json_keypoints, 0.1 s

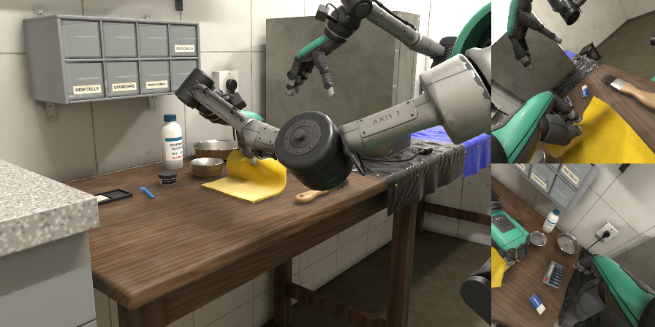R 596 -25 204, 0 0 -100, 100 0 0, 96, tips 15 -12 123, 21 106 124, 4 106 125, -13 107 122, -28 104 102. L 629 133 67, -2 -26 -97, 8 96 -26, 0, tips 16 -37 125, 23 -51 126, 4 -50 125, -12 -47 122, -27 -49 109. Camera -38 882 295, 66 -71 -23, -73 -68 -1
{"right": {"points": [595.8, -24.8, 323.9, 537.7, -24.7, 204.0, 653.7, -24.7, 203.9], "thumb": [14.9, -12.0, 123.1], "index": [21.1, 105.6, 124.2], "middle": [3.9, 106.3, 125.3], "ring": [-12.6, 106.7, 121.6], "little": [-28.1, 104.3, 102.2]}, "left": {"points": [630.9, 164.1, 182.8, 629.6, 142.8, 64.2, 628.1, 123.6, 69.4], "thumb": [16.5, -36.8, 125.1], "index": [23.5, -51.4, 126.1], "middle": [4.4, -50.5, 125.0], "ring": [-12.5, -47.5, 122.0], "little": [-27.2, -49.0, 109.2]}}

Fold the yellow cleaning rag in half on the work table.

{"right": {"points": [595.9, -24.7, 323.6, 537.8, -24.7, 203.6, 653.8, -24.7, 203.5]}, "left": {"points": [635.9, 214.0, 172.4, 633.2, 176.2, 58.1, 631.7, 157.8, 66.0], "thumb": [17.4, -60.9, 115.1], "index": [20.0, -37.6, 120.6], "middle": [4.4, -44.4, 122.0], "ring": [-12.5, -47.4, 122.0], "little": [-27.1, -49.0, 109.2]}}
